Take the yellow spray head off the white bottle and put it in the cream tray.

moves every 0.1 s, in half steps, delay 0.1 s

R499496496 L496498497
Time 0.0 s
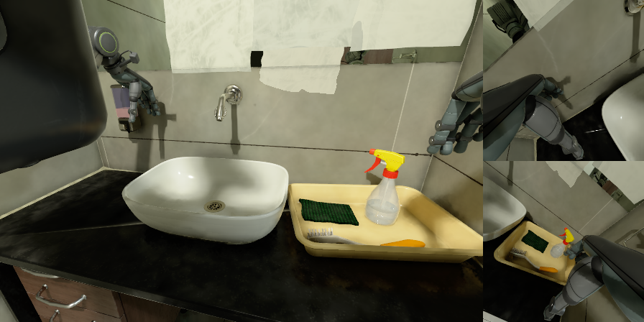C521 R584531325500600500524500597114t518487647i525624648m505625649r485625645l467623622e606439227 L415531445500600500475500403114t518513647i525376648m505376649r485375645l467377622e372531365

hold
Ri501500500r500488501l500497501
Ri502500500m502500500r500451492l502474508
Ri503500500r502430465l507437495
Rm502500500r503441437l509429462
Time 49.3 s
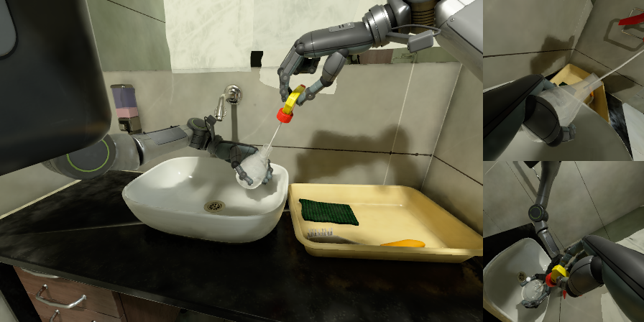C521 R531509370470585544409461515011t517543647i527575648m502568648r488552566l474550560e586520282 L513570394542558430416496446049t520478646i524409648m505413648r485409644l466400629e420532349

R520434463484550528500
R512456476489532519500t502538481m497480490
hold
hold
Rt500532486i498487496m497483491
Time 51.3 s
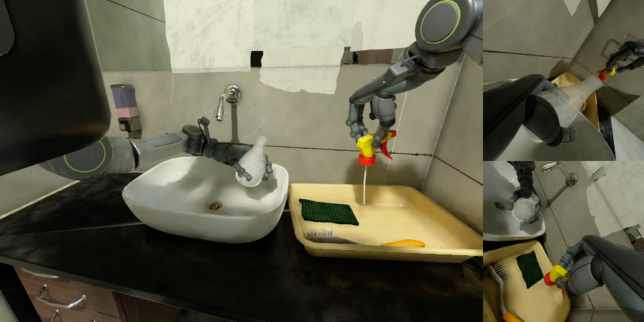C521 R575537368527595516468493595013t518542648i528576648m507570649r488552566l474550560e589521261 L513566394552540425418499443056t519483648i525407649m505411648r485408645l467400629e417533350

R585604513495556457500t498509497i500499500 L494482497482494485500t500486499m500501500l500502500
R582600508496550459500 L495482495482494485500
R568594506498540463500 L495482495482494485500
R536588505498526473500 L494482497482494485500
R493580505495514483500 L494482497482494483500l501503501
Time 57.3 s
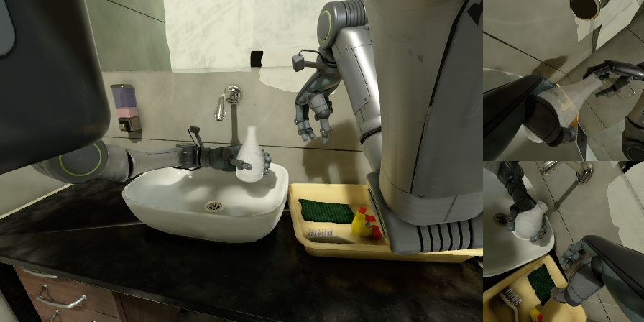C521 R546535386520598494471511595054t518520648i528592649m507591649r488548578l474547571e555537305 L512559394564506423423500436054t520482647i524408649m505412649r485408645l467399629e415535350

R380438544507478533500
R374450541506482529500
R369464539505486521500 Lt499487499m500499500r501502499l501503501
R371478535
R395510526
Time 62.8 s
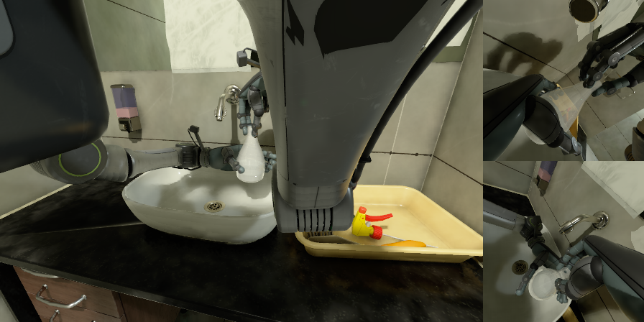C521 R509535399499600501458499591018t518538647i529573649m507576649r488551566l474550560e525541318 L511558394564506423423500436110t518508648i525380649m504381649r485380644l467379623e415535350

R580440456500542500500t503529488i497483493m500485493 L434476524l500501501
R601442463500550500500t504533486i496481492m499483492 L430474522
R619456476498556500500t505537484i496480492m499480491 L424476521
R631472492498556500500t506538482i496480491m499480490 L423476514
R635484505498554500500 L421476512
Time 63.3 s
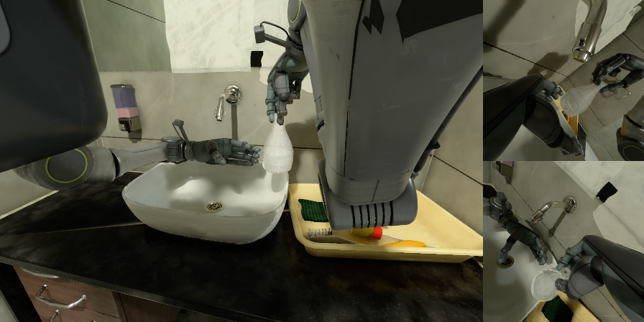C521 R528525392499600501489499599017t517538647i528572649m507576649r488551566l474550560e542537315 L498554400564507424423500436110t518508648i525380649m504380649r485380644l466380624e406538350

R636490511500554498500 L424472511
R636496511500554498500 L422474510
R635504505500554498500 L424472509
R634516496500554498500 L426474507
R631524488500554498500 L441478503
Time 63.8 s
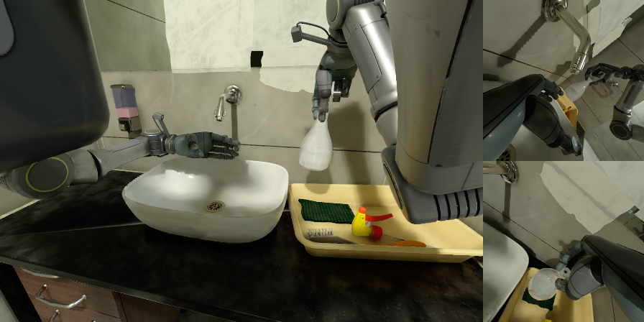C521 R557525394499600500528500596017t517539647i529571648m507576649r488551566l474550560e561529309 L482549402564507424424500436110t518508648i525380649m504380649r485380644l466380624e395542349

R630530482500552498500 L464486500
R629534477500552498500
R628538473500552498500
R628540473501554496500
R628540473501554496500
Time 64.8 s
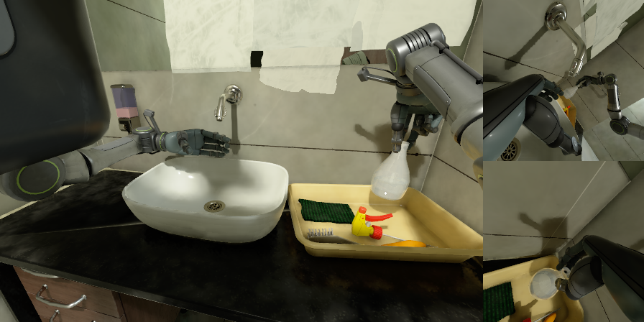C521 R606545387499600500583501556017t517539647i529571648m507576649r488551566l474550560e577525293 L476547403564506423423500436110t518508648i525380649m504380649r485380644l466380624e390543349

R501596496500506498500
R496570497
R492550497
R494534497
hold
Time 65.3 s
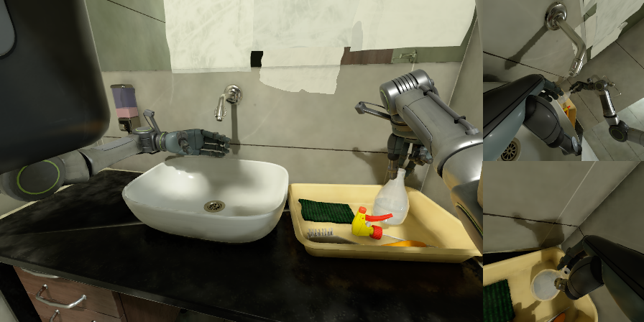C521 R609565386500600500586500551017t519539647i527572649m506575648r488551566l474550560e571533290 L476547403564506423423500436110t518508648i525380649m504380649r485380644l466380624e390543349

hold
hold
hold
Rt503538483i497478491m501481491
hold
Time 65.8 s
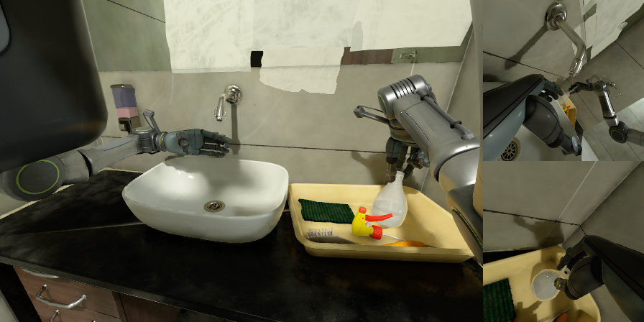C521 R608566386500600500586500551017t520539647i527572649m506575648r488551566l474550560e570534290 L476547403564506423423500436110t518508648i525380649m504380649r485380644l466380624e390543349

hold
L498500500
hold
hold
L498498498
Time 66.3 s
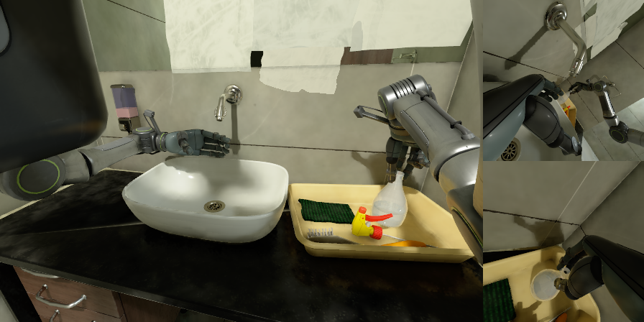C521 R608566386500600500586500551017t520538647i528572649m507575648r488551566l474550560e570534290 L476548403564506423423500436110t518508648i525380649m504380649r485380644l466380624e390543349

hold
hold
R498500500t500520493i498489496m500490496
Rt499500500i500499500m500499500
Rt500499500i500501500m500501500
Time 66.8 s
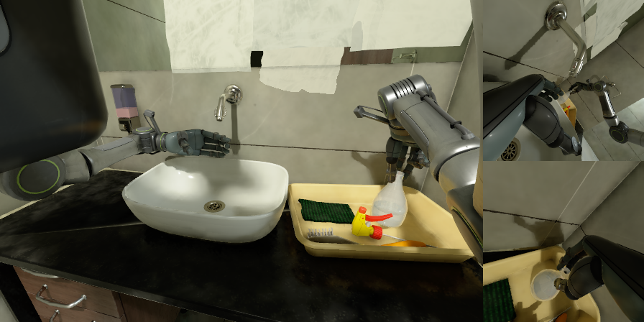C521 R608566386500600500586500551018t519538647i528572649m507575648r488551566l474550560e570534290 L476548403564506423423500436110t518508648i525380649m504380649r485380644l466380624e390543349

R498500498
Rt501501500i500501500m500501500
Rt500500499i500501500m500501500
Rt500496500i500505500m500505500r500500501l500500501
Rt499491500i500511500m500510500r500499502l500499502
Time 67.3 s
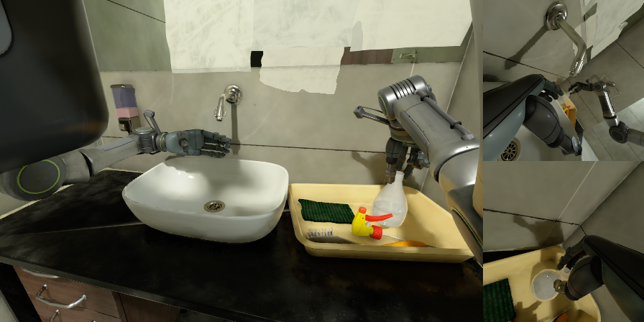C521 R608567386500600500586500551023t519535647i528574649m507578649r488551567l474550560e570534290 L476548403564506423423500436110t518508648i525380649m504380649r485380644l466380624e390543349

Rt499488500i500513500m500512500r500497507l501497506
Rt499489500i500512500m501511500r500498504l502496506
Rt499490500i500510500m501510500r500498507l501498506
Ri500506500m500506500r500499505l500500504
Rm500502500r500499505l500501504
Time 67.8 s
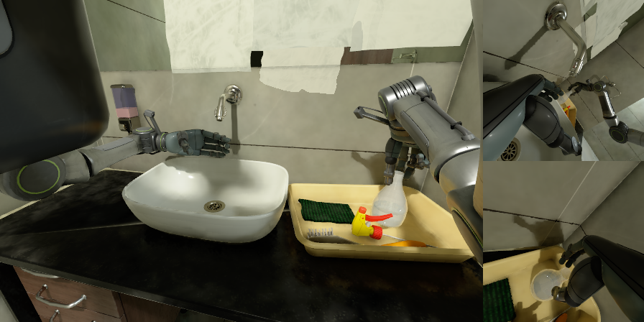C521 R608567386500600500586500551056t518520648i528592649m508594649r488548574l475546568e570534290 L476548403564506423423500436110t518508648i525380649m504380649r485380644l466380624e390543349

Rm500498500l501500502
R496484499
R496462497
R496436497
R497418495
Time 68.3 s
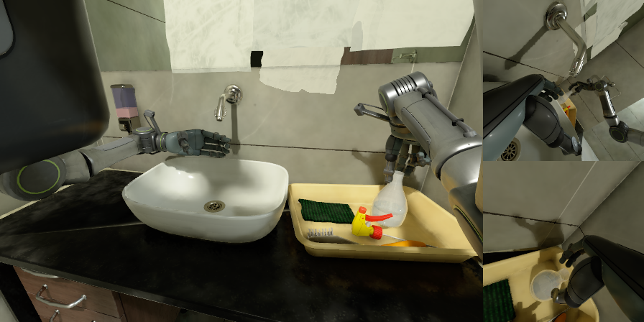C521 R608565386500600500586500551058t518517648i528593649m508594649r488547578l475546571e570533290 L476548403564506423423500436110t518508648i525380649m504380649r485380644l466380624e390543349

R495408493
R498402490
R496404487
R496412487
R496434489
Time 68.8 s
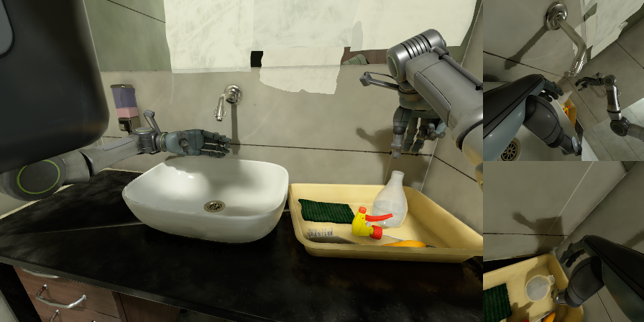C521 R608545385500600501586499551058t518517648i528593649m508593649r488547578l475546570e577526291 L476548403564506423423500436110t518508648i525380649m504380649r485380644l466380624e390543349

hold
R496482497
hold
hold
hold
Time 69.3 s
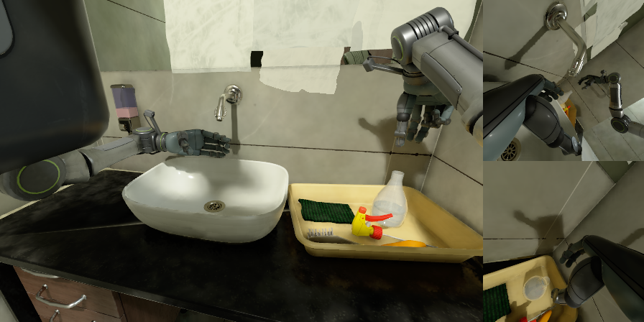C521 R608539384500600500586500551058t518517648i528593649m508593649r488547578l475546570e580522292 L476548403564506423423500436110t518508648i525380649m504380649r485380644l466380624e390543349

hold
hold
hold
hold
hold
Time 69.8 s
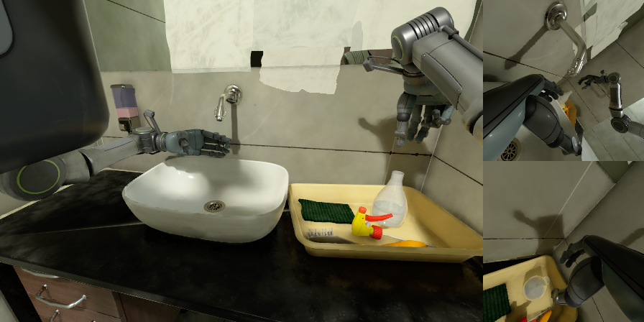C521 R608539384500600500586500551058t518517648i528593649m508593649r488547578l475546570e580522292 L476548403564506423423500436110t518508648i525380649m504380649r485380644l466380624e390543349

hold
hold
hold
hold
hold
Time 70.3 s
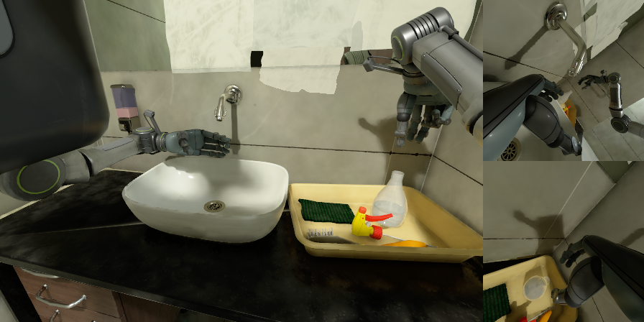C521 R608539384500600500586500551058t518517648i528593649m508593649r488547578l475546570e580522292 L476548403564506423423500436110t518508648i525380649m504380649r485380644l466380624e390543349

hold
hold
hold
hold
hold
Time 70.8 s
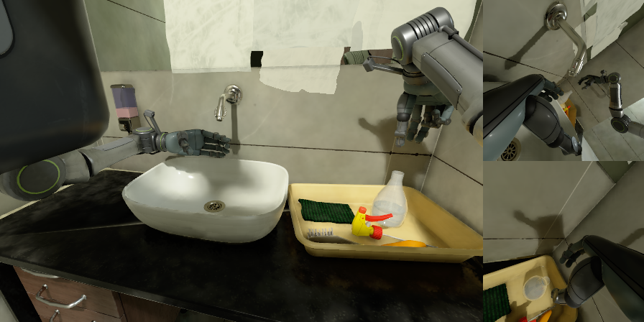C521 R608539384500600500586500551058t518517648i528593649m508593649r488547578l475546570e580522292 L476548403564506423423500436110t518508648i525380649m504380649r485380644l466380624e390543349

done
